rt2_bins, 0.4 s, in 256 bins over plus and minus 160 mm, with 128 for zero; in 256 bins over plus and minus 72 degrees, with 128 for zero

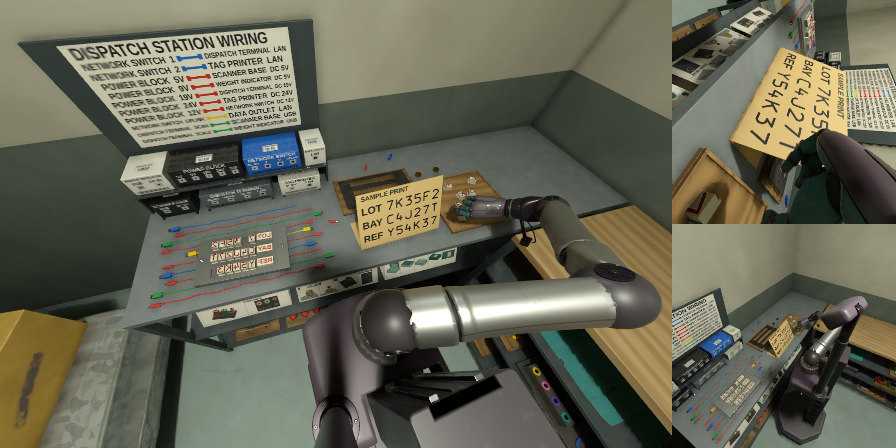R 342 -491 117, 69 -16 -71, 24 97 1, 29, tips 15 16 124, 15 77 125, 6 43 74, -10 40 66, -21 39 60. Base. Camera 8 127 772, 54 -18 -82, -32 -95 0

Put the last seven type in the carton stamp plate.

0 129 116 95 128 127 124 178 128 128 128 128 128 128 128 128 128 128 128 128 128 128 128 128 128 128
